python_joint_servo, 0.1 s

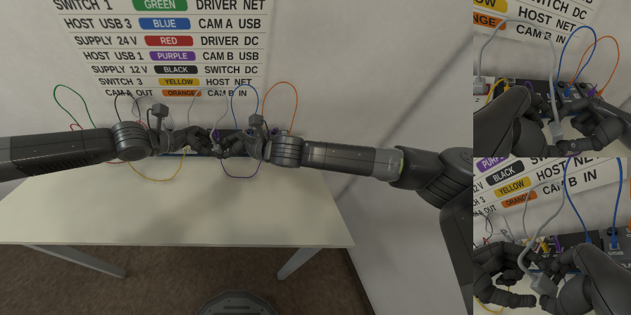R joints 97 36 -94 110 41 -35 123, 544 51 119, 1 84 -55, 100 -4 -3, 20, tips 15 27 124, 24 62 126, 6 61 125, -10 43 56, -22 41 51. L joints 117 53 -113 112 72 -18 95, 543 70 138, -3 -81 -58, -100 1 3, 26, tips 15 -18 124, 15 -75 125, 7 -44 74, -10 -41 66, -21 -39 60. Torso joints 182. Base. Head 0 35. Camera 165 1 466, 71 0 -70, 0 -100 0
right.servo_j([1.699, 0.634, -1.637, 1.922, 0.714, -0.607, 2.155])
right.gripper.move(0.020)
right.move_thumb(0.015, 0.027, 0.124)
right.move_index(0.024, 0.062, 0.126)
right.move_middle(0.006, 0.061, 0.125)
right.move_ring(-0.010, 0.043, 0.056)
right.move_little(-0.022, 0.041, 0.051)
left.servo_j([2.034, 0.925, -1.979, 1.962, 1.254, -0.309, 1.659])
left.gripper.move(0.026)
left.move_thumb(0.015, -0.018, 0.124)
left.move_index(0.015, -0.075, 0.125)
left.move_middle(0.007, -0.044, 0.074)
left.move_ring(-0.010, -0.041, 0.066)
left.move_little(-0.021, -0.039, 0.060)
torso.move(0.182)
base.move(0.000, 0.000, 0.000)
head.move(0.002, 0.611)

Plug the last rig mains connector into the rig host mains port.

right.servo_j([1.700, 0.633, -1.638, 1.921, 0.715, -0.605, 2.154])
right.gripper.move(0.004)
right.move_thumb(0.016, 0.047, 0.118)
right.move_index(0.022, 0.054, 0.123)
right.move_middle(0.006, 0.053, 0.121)
right.move_ring(-0.010, 0.042, 0.056)
right.move_little(-0.021, 0.041, 0.051)
left.servo_j([2.033, 0.923, -1.978, 1.961, 1.254, -0.309, 1.660])
left.move_thumb(0.015, -0.018, 0.125)
left.move_index(0.015, -0.074, 0.125)
left.move_middle(0.007, -0.044, 0.073)
